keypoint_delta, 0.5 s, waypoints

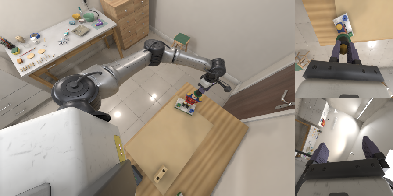R -207 -174 -398, -97 20 15, -25 -84 -48, 94. L 365 563 299, 11 98 -18, -88 1 -48, 22. Base. Head 69 67. Camera 905, 0 92 39, 100 0 0

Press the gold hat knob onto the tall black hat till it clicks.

R500500500499499499500499499 L498502499516500509479500489 B500500500
